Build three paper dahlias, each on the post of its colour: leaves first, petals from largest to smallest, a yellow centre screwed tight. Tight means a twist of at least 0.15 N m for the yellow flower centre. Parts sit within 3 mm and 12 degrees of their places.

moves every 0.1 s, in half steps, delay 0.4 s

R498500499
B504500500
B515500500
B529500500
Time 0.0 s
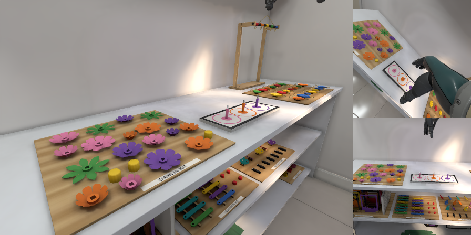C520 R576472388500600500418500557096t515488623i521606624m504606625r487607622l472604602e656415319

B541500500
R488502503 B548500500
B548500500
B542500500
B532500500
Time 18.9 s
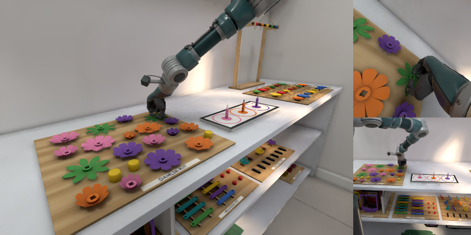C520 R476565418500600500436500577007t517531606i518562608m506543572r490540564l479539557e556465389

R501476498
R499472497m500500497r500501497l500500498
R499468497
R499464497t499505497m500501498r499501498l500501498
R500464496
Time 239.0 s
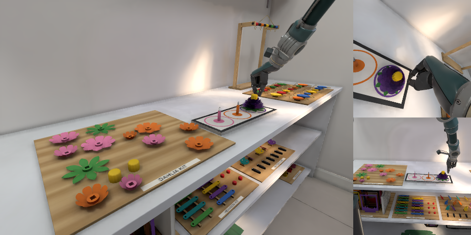C520 R586547445501600498450502586000t515539625i517553626m506544574r490540566l479539559e607437372

Rm500500497r500500497l501501497
Rt505531484m500500497r500500497l501500498
Rm500500497r500500497l500500498
Rm500500497r500500497l500500498
Rm500500497r500501497l500500498
Rm500500497r500501497l500501498
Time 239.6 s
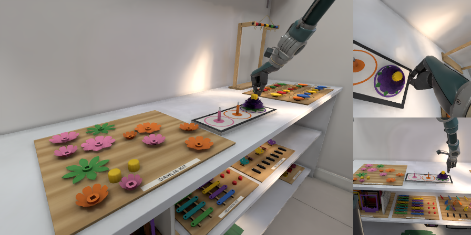C520 R586547445501600498450502586000t512542624i517549625m506544570r490540562l479540556e607437372

Rm500500497l500501498
Rm500500497r500501498
Rm500501498l500501499
Rr500501499l500501499
Rr500501499
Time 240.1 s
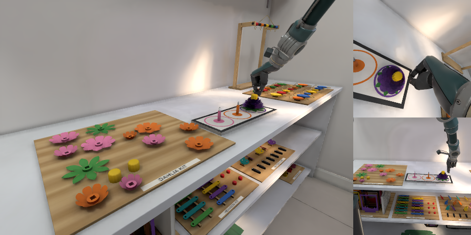C520 R586547445501600498450502586000t511543623i517549625m506544566r490541559l479540553e607437372

hold
Rr499501499
hold
hold
Rr500501500
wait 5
R498494495500504500500
R498494495500508500500
R500496496500508500500
R497496497500508500500
R497494497502508501500
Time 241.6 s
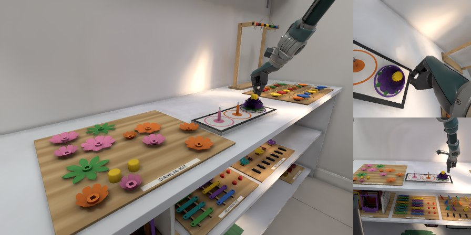C520 R586547445501600498450502586000t511543623i517549625m506545563r490543556l478542551e607437372

R499494497500508500500
R499494497500508500500
R498496495501506498500
R497496497500508500500
R499496497500508500500
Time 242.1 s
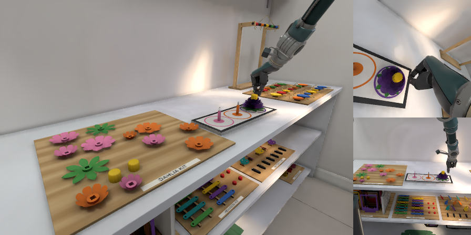C520 R586547445501600499457502590000t511543623i517549625m506545563r490543556l478542551e607436372

R499494497500508500500
R500494496501508498500
R497496497501508498500
R496496498500508500500
R498496499500508500500
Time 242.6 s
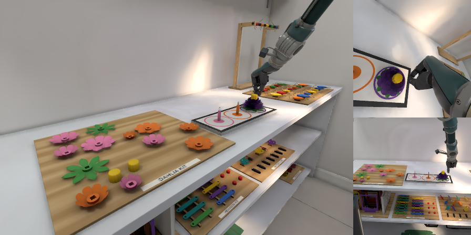C520 R586547445501600498463502593000t511543623i517549625m506545563r490543556l478542551e607435372

R499496497500508500500
R499496497500506500500
R497494497500508500500
R497494497500508500500
R499496497500508500500
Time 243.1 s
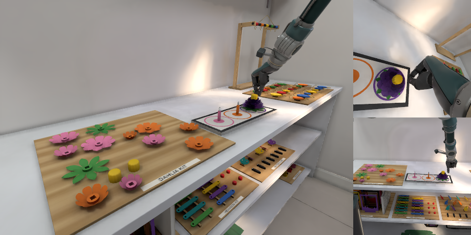C520 R586547445501600499470502595000t511543623i517549625m506545563r490543556l478542551e606434373

R498496499500508500500
R498496499500508500500
R499498497500508500500
R499498497501508498500
R499498497501508498500
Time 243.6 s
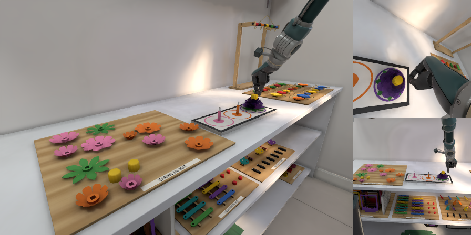C520 R586547445501600498476502597000t511543623i517549625m506545563r490543556l478542551e605433373

R499498497500508500500
R498496499500506500500
hold
hold
hold
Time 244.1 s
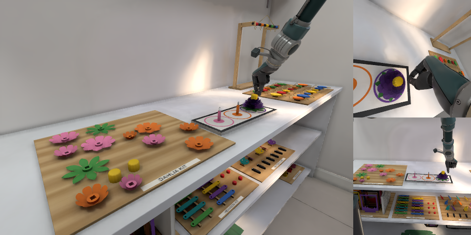C520 R586547445501600498484502599000t511543623i517549625m506545563r490543556l478542551e604432374

Rt508528486i506472484
Rt506513494i503487493m500499503r500498502l500499501
Rt504488501i499511500m500500506r500496505l501499503
Rt503479501i498523501m500499510r500498508l501498508
Rt502477501i499520501r500499507
Ri499518501m500499504
Rm500500502r500500502
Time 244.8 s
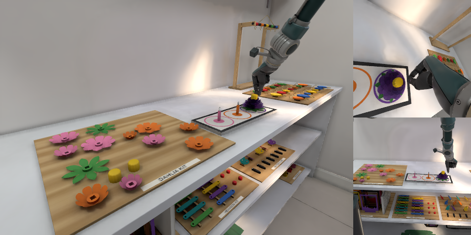C520 R586547445501600498486502599000t512542623i517550625m506545564r490543556l478541551e604432374

Rl500500501
Rr500500501
hold
hold
hold
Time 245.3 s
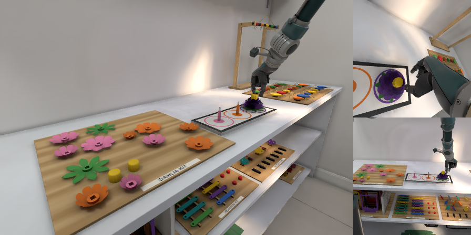C520 R586547445501600498486502599025t515519624i515574626m506543574r490540565l479539559e604432374

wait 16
R501502498
hold
hold
hold
R501498498502490501500
R500498500502478501500
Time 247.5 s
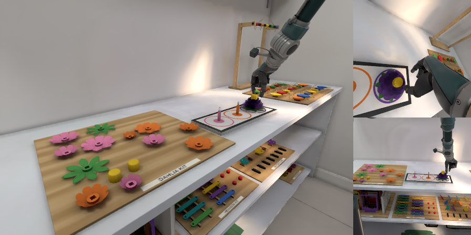C520 R586547445501600498486502599027t515518624i515576626m506544574r490540566l479539560e604432374

R500496500500472500500
R499496497498472499500
R500496496500470500500
R498496495499468502500
R496494494499466502500
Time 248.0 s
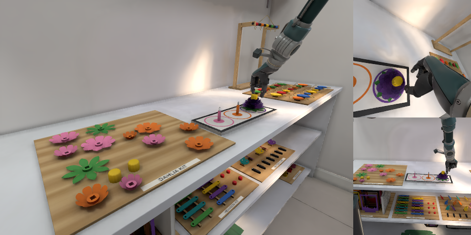C520 R586547446501600499473501596027t515518624i515576626m506544574r490540566l479539560e606434373

R498494495500466500500
R499494497500466500500
R498494499499468502500
R497494497499468502500
R497494497500468500500
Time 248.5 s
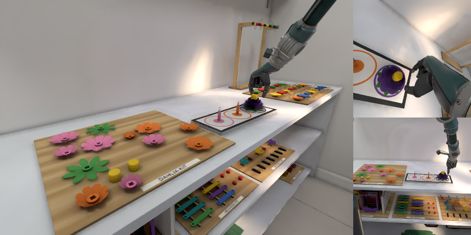C520 R587548445501600499446502584027t515518624i515576626m506544574r490540566l479539560e607437372

R498494495500474500500
R498494495500486500500
hold
hold
hold
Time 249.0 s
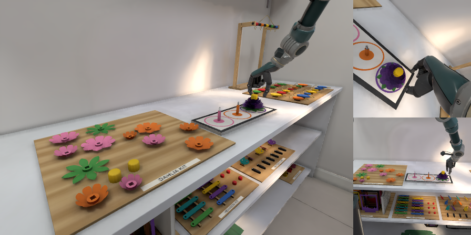C520 R587547446501600499426502567027t515518624i515576626m506544574r490540566l479539560e600438377

hold
hold
R496492494
hold
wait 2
Rt500505500i500494499
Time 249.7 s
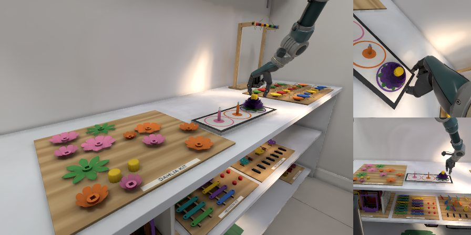C520 R586547445501600499423502564027t515518624i515576626m506544574r490540566l479539560e599438378

hold
Rt500505500i500494500
Rt500504500i500496500
Rt500504500i500496500
Ri500495500
Rt500504500
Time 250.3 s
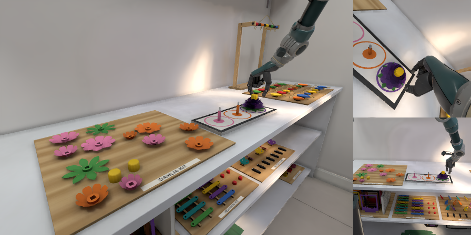C520 R586547445501600499423502564020t515523624i515570625m506544574r490540566l479539560e599438377

Rt500504500i500496500
Rt500504500i500495500
Rt500504500i500495500
Rt499504500i500495500
Rt499504500i500495500
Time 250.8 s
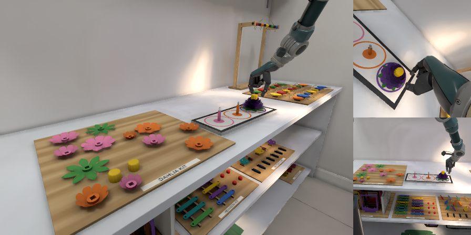C520 R586547445501600499423502564011t515528624i516565625m506544574r490540566l479539560e599438378

Rt500504500i501495500
Rt500504500i501495500
Rt500504500i501494500
Rt500504500i500495500
Rt500504500
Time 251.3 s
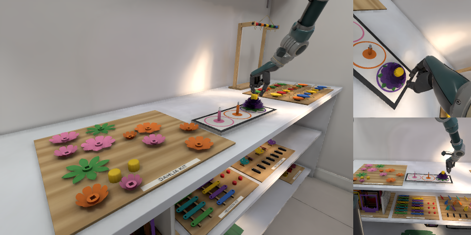C520 R586547445501600499423502564002t515534624i516557626m506544574r490540566l479539560e599438378

Rt500504500
Rt500505500
Rt500506498i501493498
Rt502516494i503482493m500500497r500501498l500500498
Rt503526487i505472486r500500497
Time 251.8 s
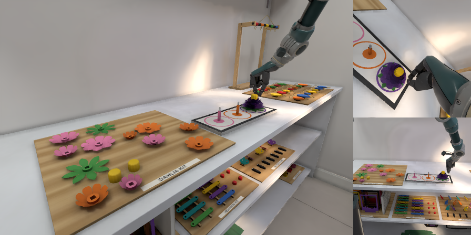C520 R586547445501600499423502564000t515539625i517552626m506544574r490540566l479539560e599438377

Rt504531484i506469482m500500497r500500497l501500497
Rt502519493i502482492m500500497r500500497
Rt505527488i504474486m500500497r500500497l501500498
Rt506525489i504476488m500500497r500500497l500500498
Rt504510497i502491497m500500497r500501497l500500498
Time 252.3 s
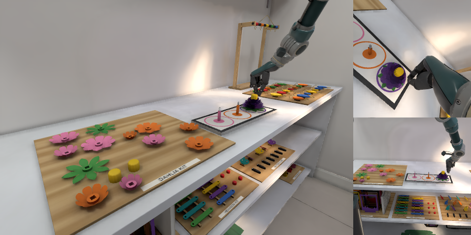C520 R586547445501600499423502564000t513542624i518549625m506544572r490540563l479539558e599438377

Rt504508497i501492497r500501499l500501499
Rt503501500i499500500m500500501r500501501l500500501
Rt502503500m500500504r500500504l500500503
Rt503514496i501489496
Rt506532485i506471484m500500499r500500499l500501499
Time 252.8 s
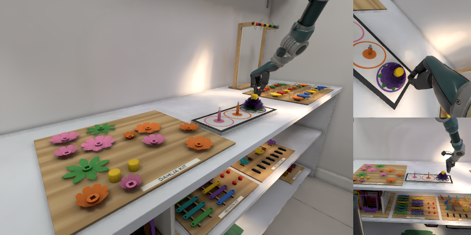C520 R586547445501600499423502564000t513541624i518550625m506544567r490541559l479540554e599438377

Rt505527488i505474487m500500497
Rt504518493i503484493
Rt507526488i505475487m500500498r500501498l500500498
Rr500501498
Rm500501498r500501498l500500498
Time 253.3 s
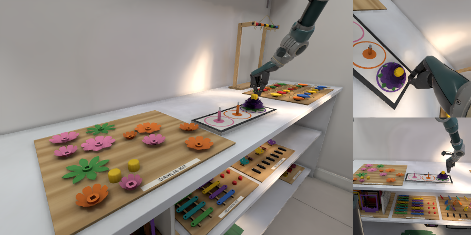C520 R586547445501600499423502564000t511543624i517549625m506544568r490541561l479540555e599438377

Rt506505499i501496499m500501500r500500499l501500500
Rt506499501i500502501m500500503r500499503l501499502
Rt506504499i500497499m500499505r500499505l500499504
Rt505522491i503479490m500499502r500499502l500500502
Rt505522491m500500499r500500499l500501499
Ri503480491m500500497
Rt508529486i505473485m500500497r500501497l500500498
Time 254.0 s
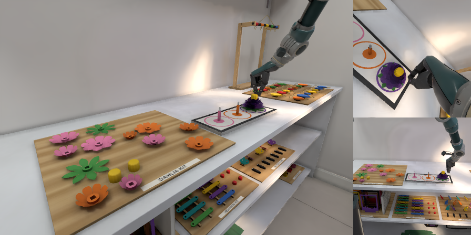C520 R586547445501600499423502564000t512541625i517551625m506544569r490541561l479540555e599438377

Rt508528486i505474485m500500497l500501498
Rt505499501i498503501m500500501r499500500l501500500
Ri498512505m500500504r500499503l500499503
Rt510522488i504482488m500500502r500500502l500499502
R498496495500504500500t507493503i498509503m500500502r500500502l500500502
R498496495500508500500m500500503r500500502l500500502
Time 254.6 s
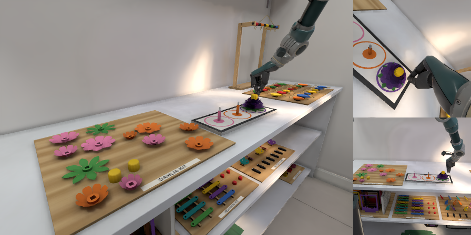C520 R586547445501600499423502564000t509551621i519538621m506544566r490542559l479541554e599438377

R500494496500508500500t510522488i504483489m500499502r500500501l500500501
R501494494500508500500t510523488i504481488m500500498r500501497l500500498
R499494493500508500500r500500497
R498494495500508500500i503486490m500500497r500500497l501501498
R497494497500508500500t506489505i497515506r500501498l500501498
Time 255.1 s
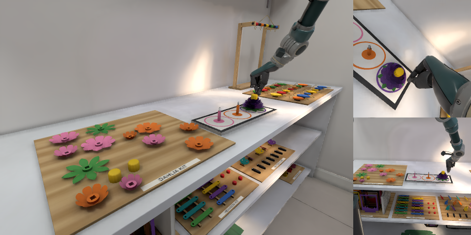C520 R586547445501600499425502566000t508550621i519540621m506544569r490541562l479540556e600438377

R498496495500508500500t509519490i503486491m500499499r500501500l500500499
R500496496501508498500t510521489m500500498r500501499l500500499
R500494496501508498500m500500497r500500498l500501498
R498494495500506500500t506489505i497515506m500499499r500499500l501500500
R497496497500508500500m500498503r500499503l501499503
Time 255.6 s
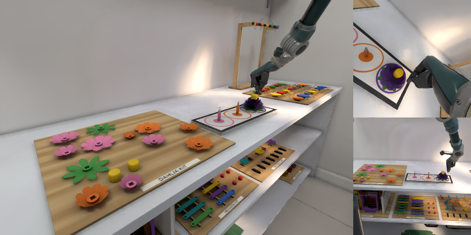C520 R586547445501600498430502572000t509552620i519537620m506545568r490542559l479541554e602437376

R499496497500508500500m500498505r500499506l501498505
R499496497500508500500m500499505r500499505l500499505
R500494496500508500500t510524487i504480487m500500501r500500501l500500501
R498494495500508500500m500500497r500500497l500500498
R500494496500508500500r500500497
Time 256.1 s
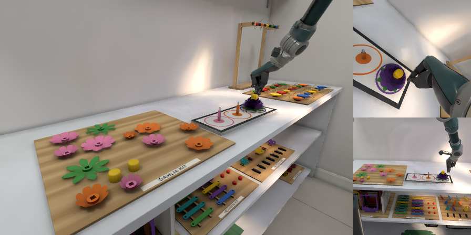C520 R586547445501600498436502577000t508550621i519541622m506544568r490541560l479540554e604436374

R497496497500508500500t510519490i503486491m500500497r500500497l500501498
R497496497500508500500m500500497r500500497l500501498
R497496497500508500500l500501498
R499496497501506498500t506488505i497515506m500498499r500501500l501500500
R499496497501506498500m500498502r500500504l500499503
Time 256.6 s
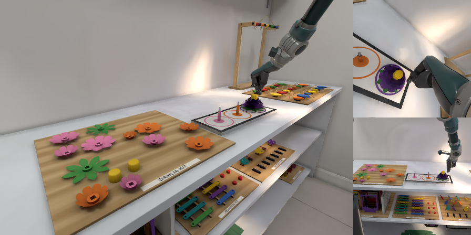C520 R586547445501600498442502581000t509555619i520535618m506545569r490541561l479539555e605436373

R499496497500508500500m500498504r500500505l500499504
R499494497500508500500t510523488i504481488m500499501r499500502l500500501
R499494497502508501500i504481488m501500497r499500497l500501498
R498496495500508500500m501500497r500500497
R498496495500506500500t506491505i497514506m500500498
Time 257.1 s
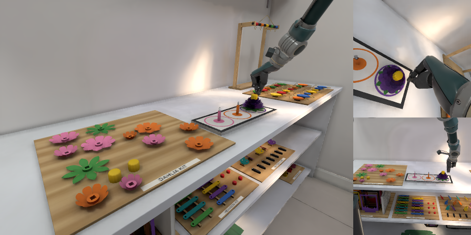C520 R586547445501600498447502585000t508550620i519539621m506544569r490541561l479540555e606436373

R499496497500504500500t507492505i498513506m500499501r500500502l500499501
Rt506490505i497514506m500499502r500500503l501499503
R499496497t507492503i498511504m500499504r500500504l501499504
Rt507493503r500500503
Rt507492503i498510503m500500502l500500502
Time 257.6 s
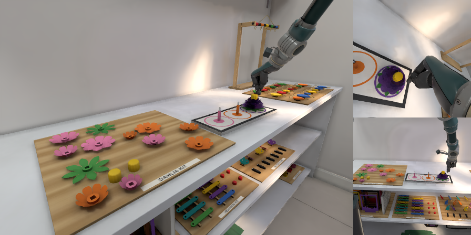C520 R586547445501600498453502588000t508551621i519539621m506545568r490541560l478540554e606435372

Rt506485504i497518505m500500502r500500502
Rt505480503i497525505m500500502l500500501
Rt505477502i497531502r500499501
Rt506479500i498524500m500500501
Ri499514498
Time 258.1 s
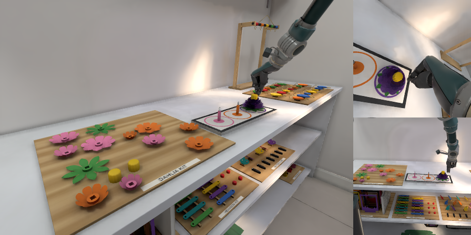C520 R586547445501600498454502589000t508549622i518542622m506544572r490541564l479539558e606435373

Rt502493500i500506499
hold
hold
hold
hold
